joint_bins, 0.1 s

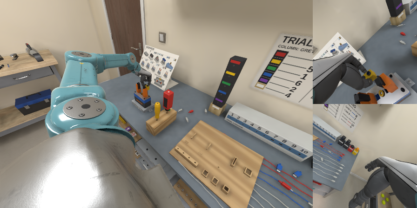R joints 117 93 -73 115 -88 92 -158, 369 -448 405, 0 0 -100, 100 0 0, 96, tips 15 -12 123, 21 106 124, 4 106 125. L joints 79 93 -92 61 118 -42 -30, 372 722 148, -1 -1 -100, -97 -23 1, 8, tips 15 -30 125, 15 -62 126, 7 -45 63. Torso joints 377. Base. Head 61 40. Camera 87 74 583, 37 67 -65, 87 -49 0

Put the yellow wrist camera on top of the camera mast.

128 128 128 128 128 128 128 255 128 128 128 128 128 128 128 128 128 128 127 127 127 130 129 127 0 128 128 128 128 128 128 128 128 128 128 128 128 128 128 128
